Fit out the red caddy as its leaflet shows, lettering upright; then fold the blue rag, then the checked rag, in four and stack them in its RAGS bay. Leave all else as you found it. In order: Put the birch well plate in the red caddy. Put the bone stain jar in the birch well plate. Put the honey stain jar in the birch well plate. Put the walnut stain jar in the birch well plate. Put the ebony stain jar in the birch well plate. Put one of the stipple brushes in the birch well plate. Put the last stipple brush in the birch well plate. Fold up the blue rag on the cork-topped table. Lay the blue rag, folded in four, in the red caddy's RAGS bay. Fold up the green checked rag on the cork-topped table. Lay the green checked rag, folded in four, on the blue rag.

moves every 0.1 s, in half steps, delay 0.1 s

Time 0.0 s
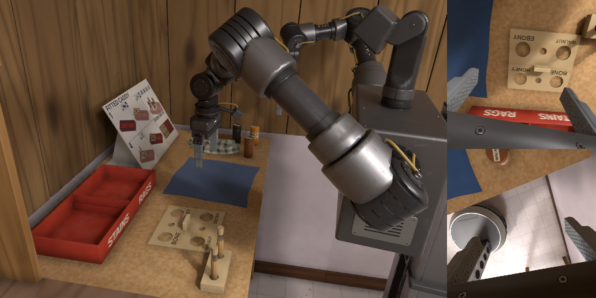C525 R561619596500600500531500595110e621535588 L491620486500600500469500405110e509529427

hold
R500496500 L500496500
R500488500e500488500 L500488500e500488500
R500476500e500476500 L500476500e500476500
R501462498e500464500 L501464498e500464500
R501454498e501458498 L501454498e503458499
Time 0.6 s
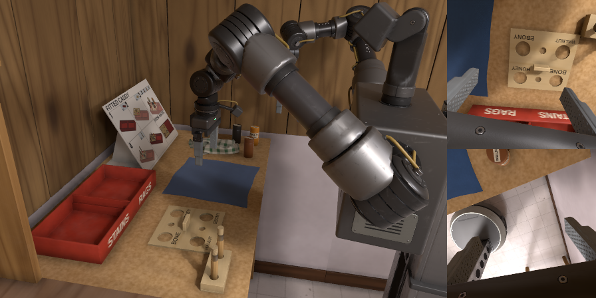C525 R561616597500600500531500595110e621533588 L490618487500600500469500405110e509527427

R501446498e501452496 L501446498e504452500
R500452500e501454498 L500452500e503456499
R500456500e500458500 L500458500e500458500
R500460500e499458502 L500460500e500458500
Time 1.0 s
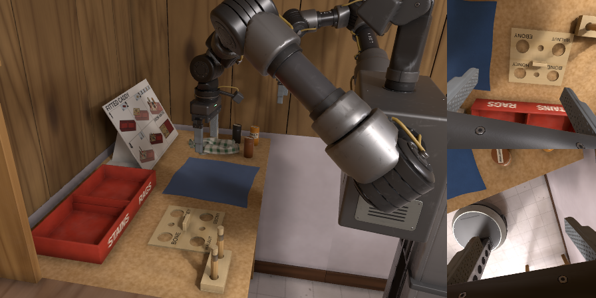C525 R561606596500600500531500595110e621524588 L491607486500600500469500405110e510517426

R500458500e500456500 L500458500e500456500
R501456498e500456500 L500456500e500456500
R501454498e500456500 L501454498e500456500
R501458498e499458502 L501458498e498458499
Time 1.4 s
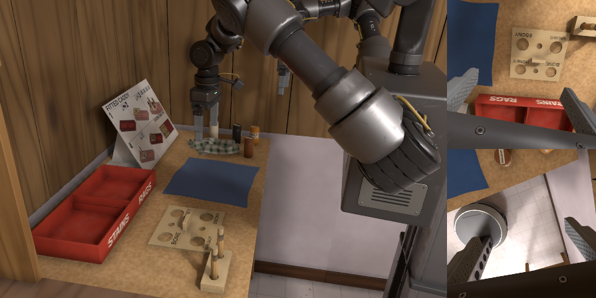C525 R561597596500600500531500595110e621515588 L491599486500600500469500405110e510508427

R500460500e499458502 L500458500e498458499
R498456499e500456500 L500456500e500456500
R500454500e500456500 L500456500e500456500
R500454500e500456500 L501456498e500456500
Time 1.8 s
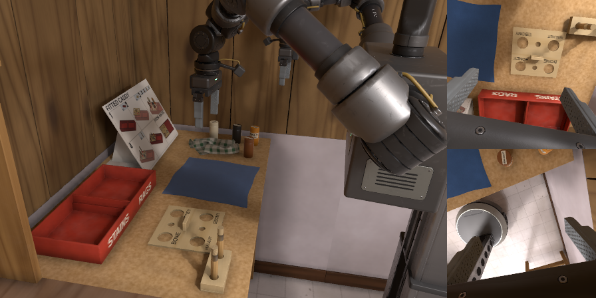C525 R561588596500600500531500595110e621506588 L491589486500600500469500405110e510499427

R501456498e500456500 L501456498e500456500
R501458498e500456500 L500458500e500458500
R500458500e500458500 L500458500e500458500
R500462500e499460502 L500462500e497460501
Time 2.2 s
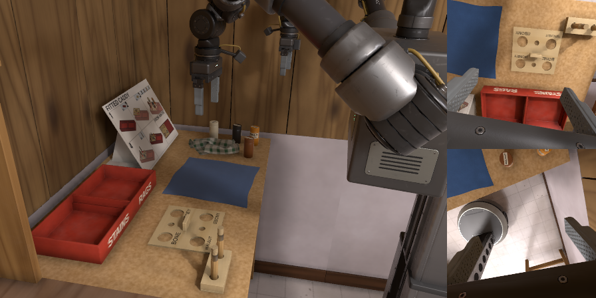C525 R561579596500600500531500595110e621497588 L491581486500600500469500405110e510490427

R500472500e498466506 L500472500e495466502
R500484500 L500484500
hold
hold
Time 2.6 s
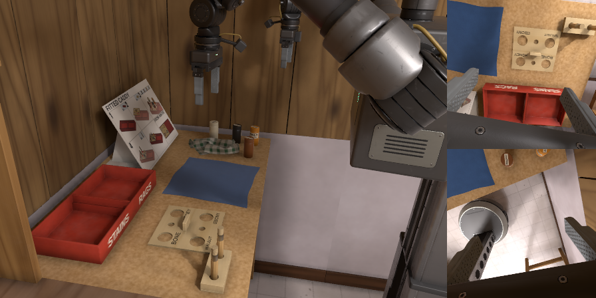C525 R561573596500600500531500595110e621490588 L491575486500600500469500405110e509483427

hold
hold
hold
R510518495500496500485e506500500 L502498473500482500500
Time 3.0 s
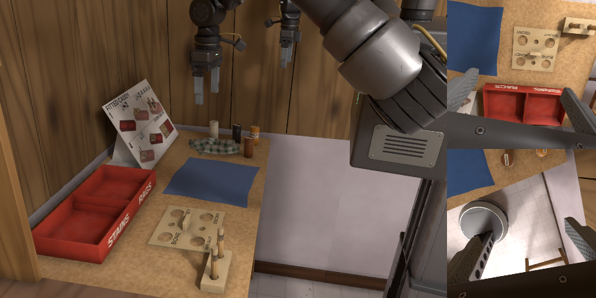C525 R561573596500600500531500595110e621490588 L491575486500600500469500405110e509484427

R521540491500490500461e514506503 L503498446500464500500
R531560486500484500500e521524512 L504498420500448500500
R536568484500482500460 L507496407500438500500
R538574484500482500460 L508494400500434500500
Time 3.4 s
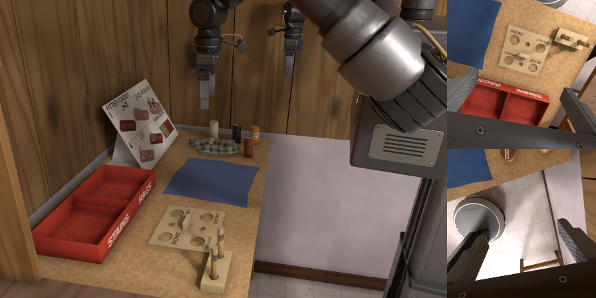C525 R566582595500600500523500597086e623492589 L491574475500600500497500400110e505482418

R540578485500480500472 L508496405500434500500
R547594483500478500500 L508496405500434500500
R552608481502476501500 L508496405498434499500
R557614479502474501500 L508496405499434497500
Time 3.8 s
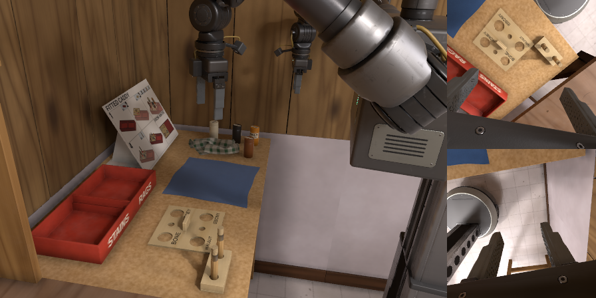C525 R575601592500600500508500600051e630505594 L493574455499600501543501410110e499481398

R556614476500472500500 L509496403499434497500e499498408
R552612470500470500500 L507496402500434500500e505496408
R543606465501470498500 L507496407500436500500
R518572464501476498500 L506498427498450499500
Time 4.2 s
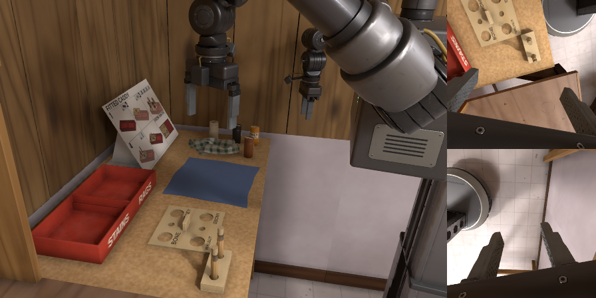C525 R586625586500600500488500599051e636521598 L495573435499600501580501440110e498481378

R492534465500486500500 L502500454498468499500
R480512469502490501500 L501498468498476499500
R479512466500490500500 L501498470500478500500
R479512466500490500500e490600498 L501498468500478500500
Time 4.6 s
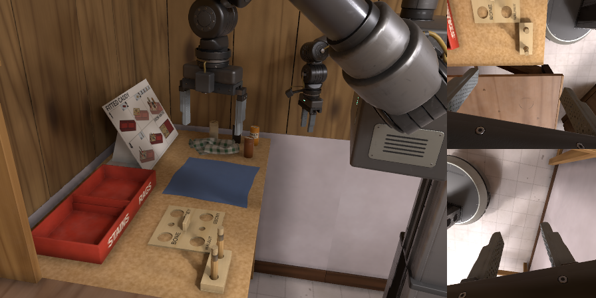C525 R584632579500600500476500597051e636536600 L495573425500600500592500461110e499482366

R479510466500490500500e481576499 L504500467500480500500
R477504470500492500500e465540502 L503498469500482500500
R478502473500492500500e460514504 L502498473500482500500
R477500476502494501500e459504506 L500500477498484499500
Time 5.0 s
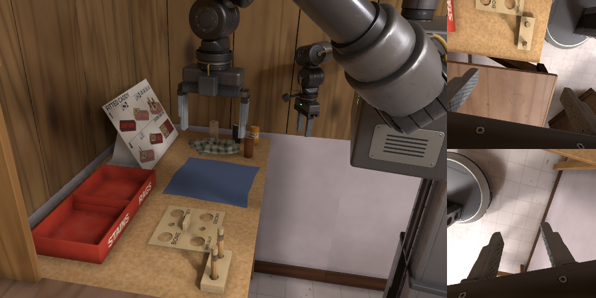C525 R580634572500600500470500595051e632551600 L496572418499600501597501475110e501482360

R477500476500494500500e459502506 L502500477498484499500
R479498477500494500500e457498505 L502500477500484500500
R479498475500494500500e457496505 L502498477500484500500
R479498475500494500500e458500503 L503498475500484500500
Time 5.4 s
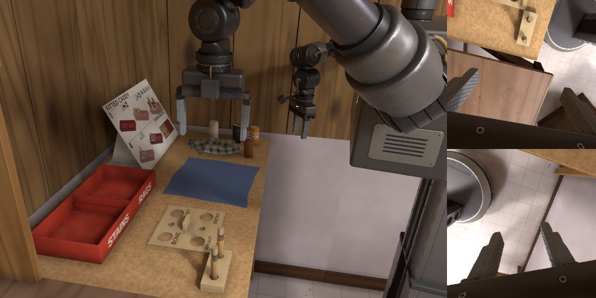C525 R575634567500600500466500594051e623552601 L496572414500600500599500487110e502483355

R476500472500494500500e452504501 L502498473500482500500
R458500452500490500500e416504501 L502498454500470500500
R436500431500486500500e372500494 L504498433500454500500
R422498411500482500500e339496480 L504500427500450500500
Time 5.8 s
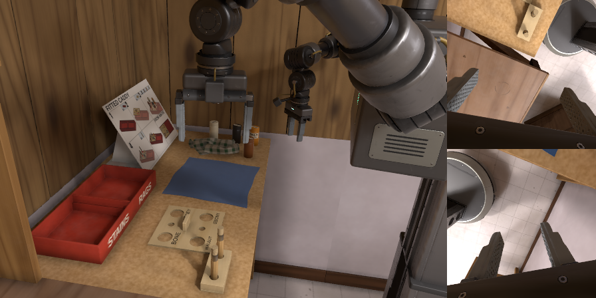C525 R568634559499600500460500592051e612552601 L497572406500600500600500505110e504484348

R421496398501480498500e323482465 L504500433501458498500
R432498387501478498500e315470445 L502498456500472500500
R445500381500478500500e314456421 L503500482
R464500381498480499500e327446403
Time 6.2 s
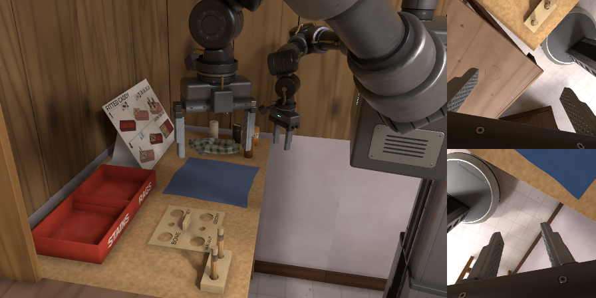C525 R553634538500600501447499585051e576549594 L498572394500600501595500531110e510487336

R478498387498480499500e349452392
R487498403500484500500e382474400
R490498424500488500500e418486416
R495500456498492499500e460488453
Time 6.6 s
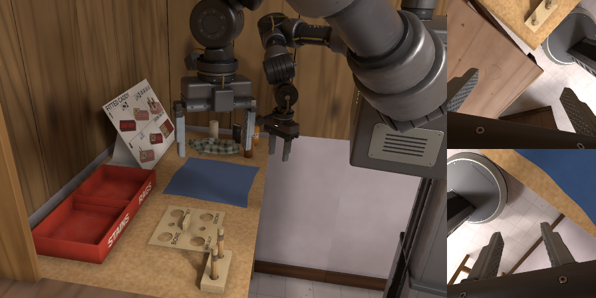C525 R549634516500600501437499578051e544540572 L498572395500600500595500531110e510487336

R499498480e483492483
hold
hold
R501502503
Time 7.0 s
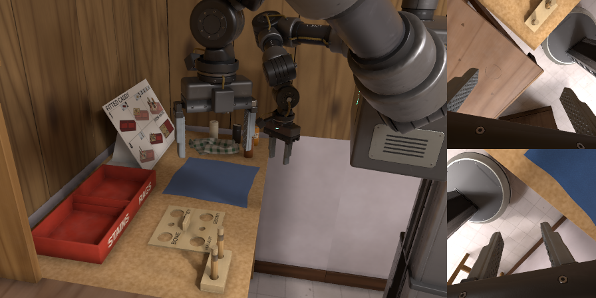C525 R548634512500600500435500576051e539539566 L498572395499600500595500531110e510487336

L499500497 B501500500
B509500498
B521500494
B535500489
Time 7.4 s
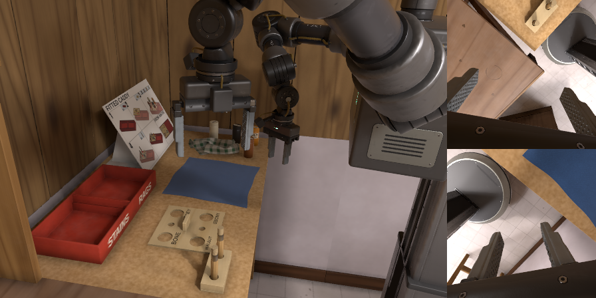C525 R547633513500600500435500576051e538539567 L496571395499600500595501530110e508487336

B547499486
B555499483
B560499483
B560499483
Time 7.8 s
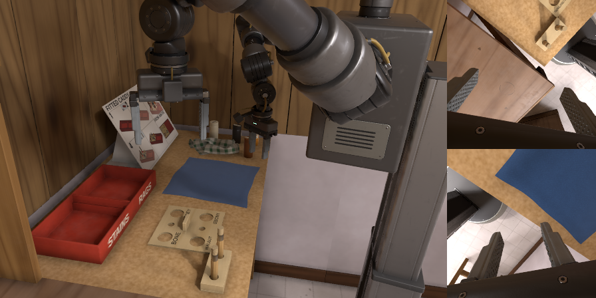C525 R529634523500600500439500579051e525539576 L473572408500600500597500526110e486487347

B558499483
B550499486
B540500489
B529500492
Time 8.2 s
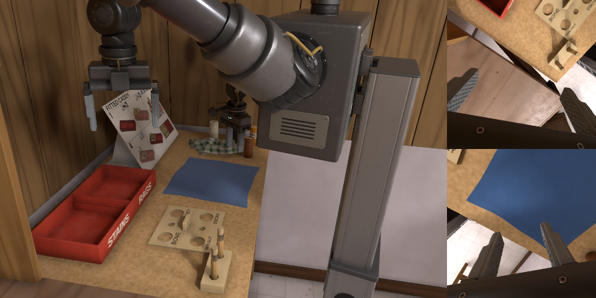C525 R511634535500600500443500582051e509539588 L449572423500600500598500521110e459487361

B514500495
B503500502
B499500512
B498500524
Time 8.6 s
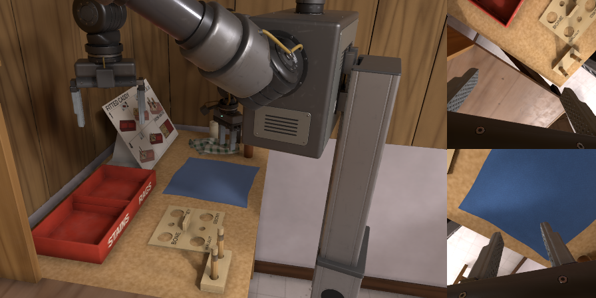C525 R507634537500600500443500582051e504539592 L444572425500600500598500521110e450487365

L499500497500498500500 B498500536
R492502499 B497500546
L495502496 B497500554
B497500562
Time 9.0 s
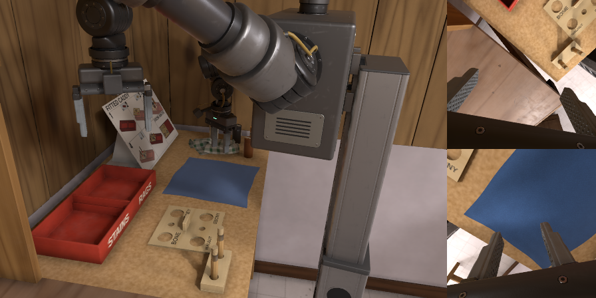C525 R499634530500600500434500575051e492539585 L450572412500600500594500533110e461487355

L508498497 B496500569
B495500574
R501498498 B495500576
L500500500 B496500578
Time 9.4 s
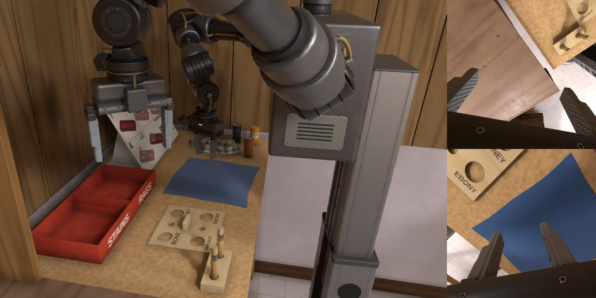C525 R487634515500600500420500560051e469539568 L465572389500600500585500552110e486487336

B496500580
B496500577
B495500575
B496500569
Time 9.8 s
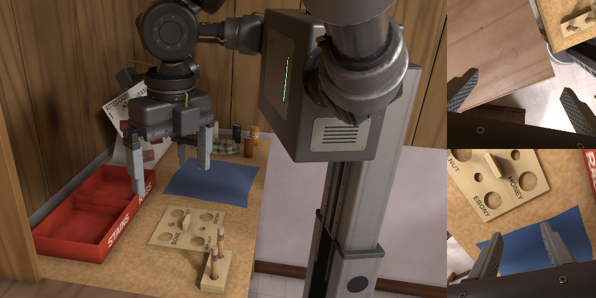C525 R478634495500600500408500539051e448539543 L485572367500600500571500571110e519487321

B496500564
B497500555
L497500503 B497500545
R499502504 B498500536
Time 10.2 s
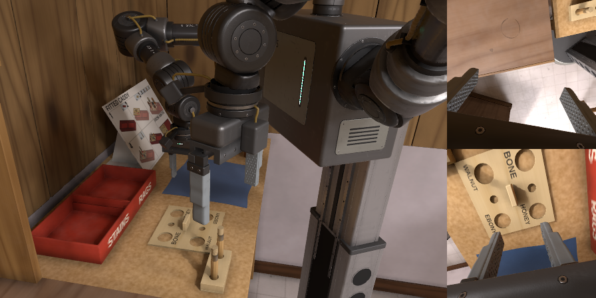C525 R474634479500600500402500522051e435539519 L505572355500600500557500582110e547487315

B499500525
B499500514
L497500503
R499500504
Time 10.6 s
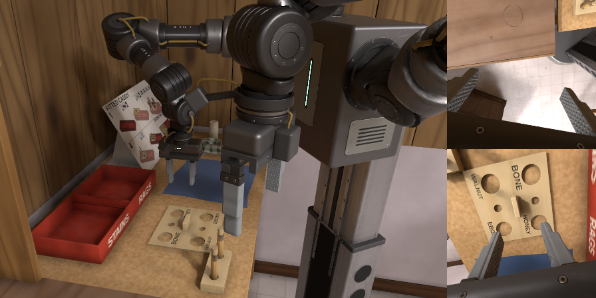C525 R474634473500600500401500515051e431539508 L512572351500600500551500586110e560487314

hold
hold
hold
R503498499
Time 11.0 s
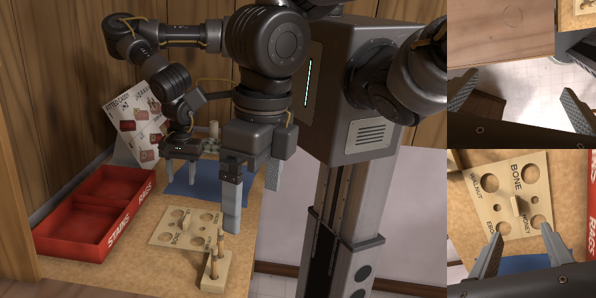C525 R473634474500600500401500515051e431539509 L512572352500600500551500586110e559487314

hold
L500498500
hold
hold
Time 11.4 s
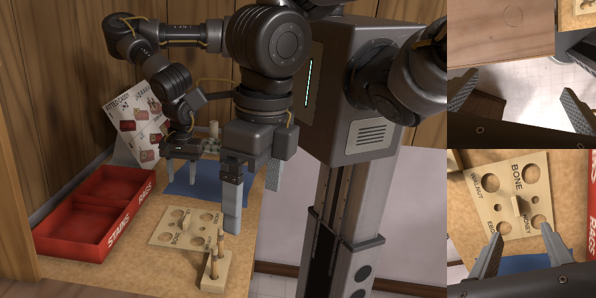C525 R474634474500600500401500515051e431539509 L512572351500600500551500586110e559487314

R503520499
R508544497500502500500
R512568496
R513580494500502500500
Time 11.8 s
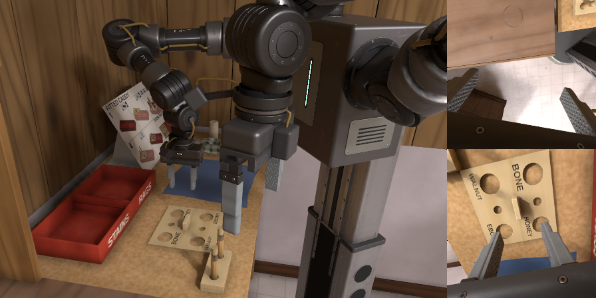C525 R475640473500600500401500516051e431543508 L512571352500600500551500586110e559487314

R510582495500502500500
R507576498
R504558500
R502542501
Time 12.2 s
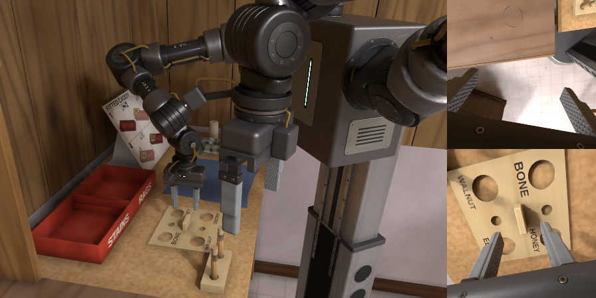C525 R476656472500600501401500517051e434559508 L512571352500600500551500586110e559487314

R500522500
hold
hold
hold
R500522500500500500494e504512500
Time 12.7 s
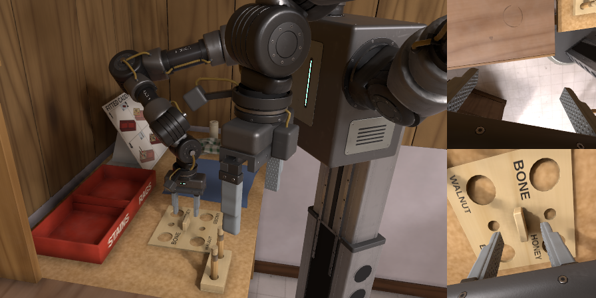C525 R476660472500600500401500517051e435564509 L512572352500600500551500586110e559487314

R500546500500500500489e509530504
R500556500
R500548500
R500530500
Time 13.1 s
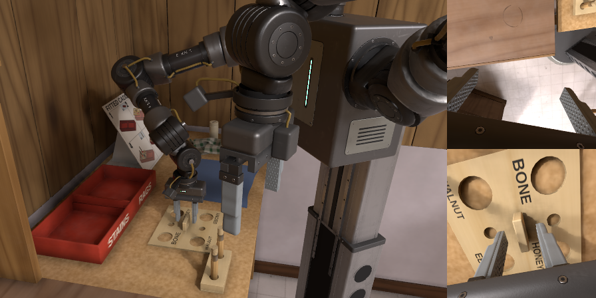C525 R477668472500600500401500517040e436569509 L512572352500600500551500586110e559487314

hold
hold
hold
R500500500500500500460
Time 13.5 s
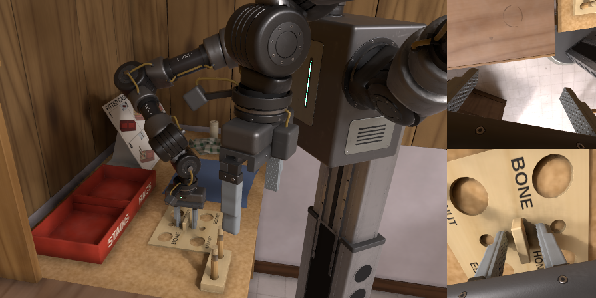C525 R476671472500600500401500517040e437572510 L512571352500600500551500586110e559487314

hold
hold
hold
hold
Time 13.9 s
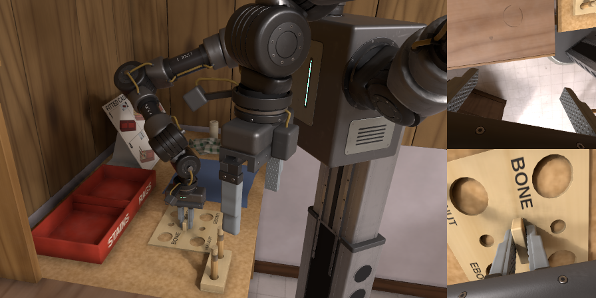C525 R476671472500600500401500517012e437572510 L512572352500600500551500586110e559487314

hold
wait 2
R497470501
R494440500
R481412499
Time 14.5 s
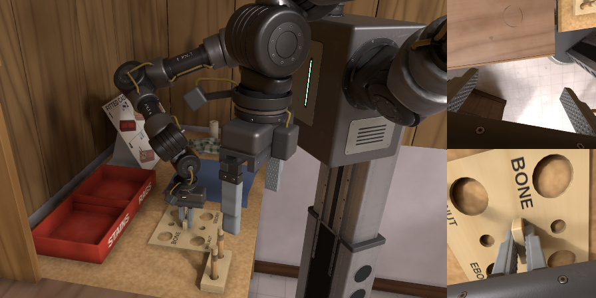C525 R476670472500600500401500517012e437571510 L512572352500600500551500586110e559487314

R465406502e478412509
R435424501e479412533
R409456502
R390480503
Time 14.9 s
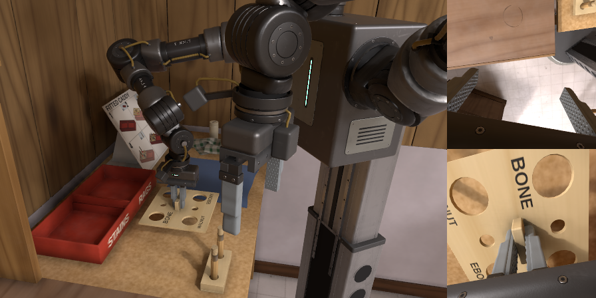C525 R469652472500600500401500517012e433555513 L512572351500600500551500586110e559487314

R385494504
R383500503
R384500501e500482522
R389498501e499482508
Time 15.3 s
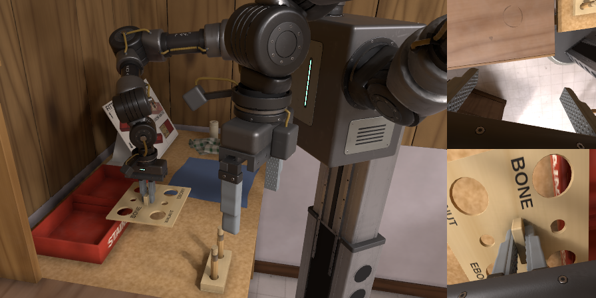C525 R446650473501600500401501517012e432549523 L512571352500600500551500586110e559487314

R394498503e499486502
R411498503e498492493
R435498501
R467500502
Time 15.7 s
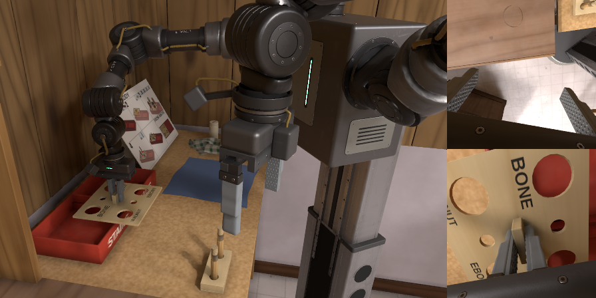C525 R424650473501600500401501517012e432546523 L512571351500600500551500586110e559487314

R489498500
hold
hold
hold
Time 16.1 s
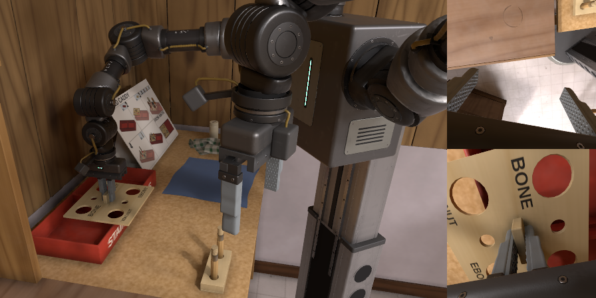C525 R420650474500600500401500517012e432546522 L512571352500600500551500586110e559487314

R481500488497500501500
R460502476497500503500
R448502468496500505500
R447502465495500507500
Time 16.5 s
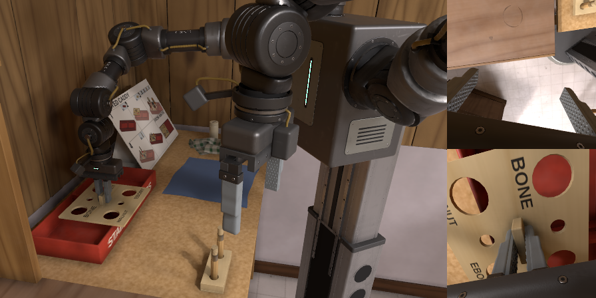C525 R416650471499600499401499517012e432547520 L512571352500600500551500586110e559487314

R445502464495500507500
R448504468496500505500
R455508472496500505500
R465510478
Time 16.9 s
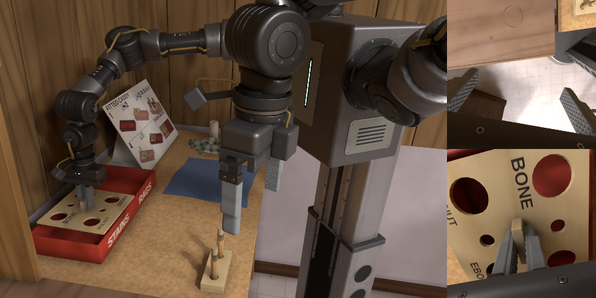C525 R405651464496600496401497517012e432549513 L512572351500600500551500586110e559487314

R481508488
R495502496499500502500
hold
hold
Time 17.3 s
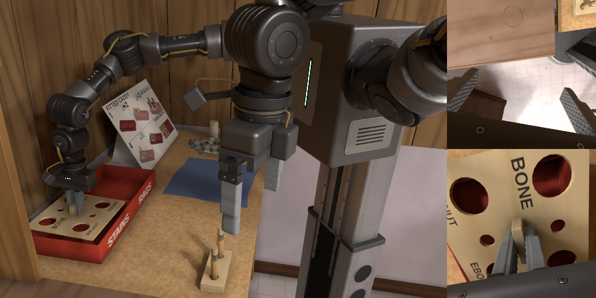C525 R400653461494600495402495517012e432551509 L512572351500600500552500586110e559487314

hold
R500502500
R500508500
R502510501
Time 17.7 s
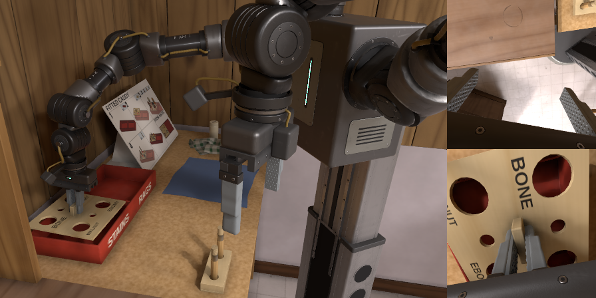C525 R400653461494600495402495517012e432551509 L512571352500600500551500586110e559487314

R502510501e498504493
R503508503e499500497
R507504505
R510500508
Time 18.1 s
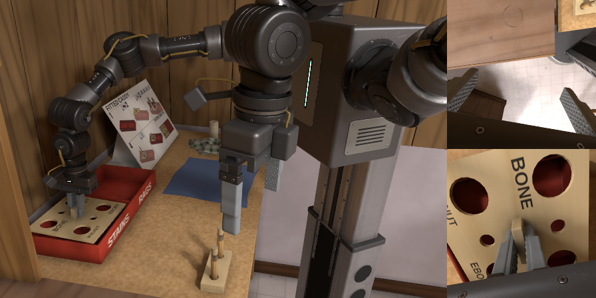C525 R401655461494600495402495517012e432552508 L512572352500600500551500586110e559487314

R510500508
R510500508
R507502503501500498500
R504504501
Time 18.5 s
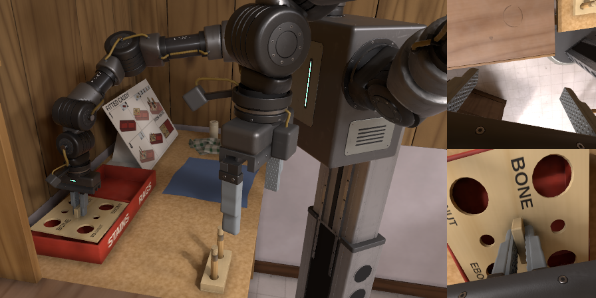C525 R402656463493600495402494517012e432551511 L512571352500600500551500586110e559487314

R502508501501500496500
R502510501501500496500
R502512501503500497500
R501512498504500495500
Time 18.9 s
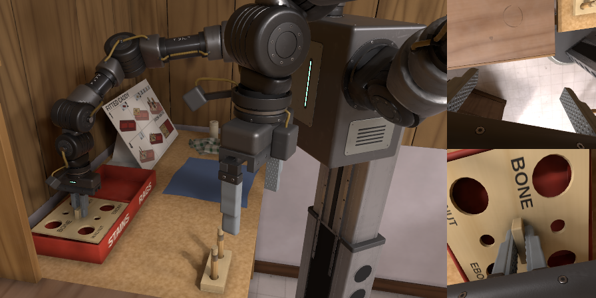C525 R402657463496600495402497517012e432553509 L512572351500600500551500586110e559487314

R501512498504500495500
R501510498504500495500
R499510497
R498510499501500498500
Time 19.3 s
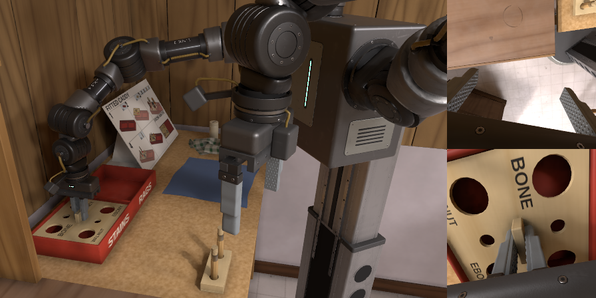C525 R402660463499600498401499517012e433555505 L512572352500600500552500586110e559487314

R500510500501500498500
R500510500
R500510500
R500510500
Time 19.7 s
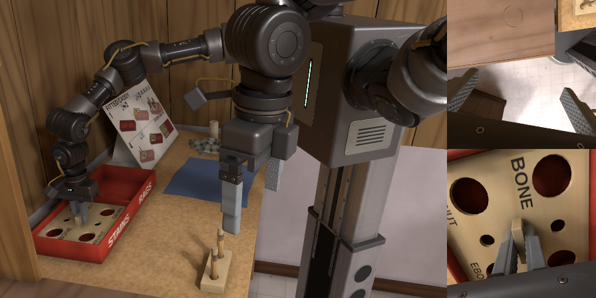C525 R402662463500600499401500517012e433557503 L512571352500600500551500586110e559487314

R500510500
R500500500500500500500
hold
hold
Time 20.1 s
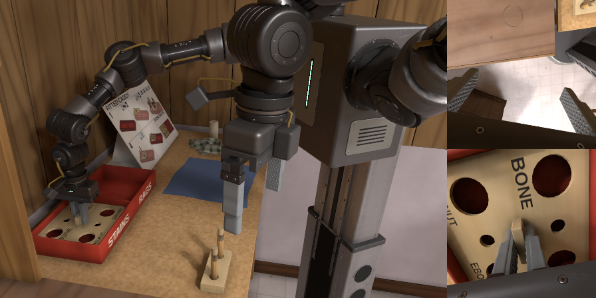C525 R402662463500600500402500517012e434557502 L512571352500600500551500586110e559487314

hold
hold
hold
R500500500498500499529
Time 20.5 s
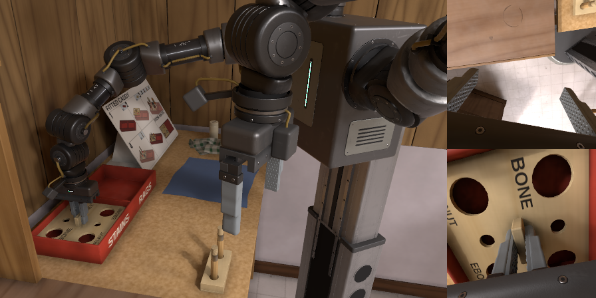C525 R402662463500600500402500517012e434557502 L512571352500600500551500586110e559487314

hold
hold
hold
hold
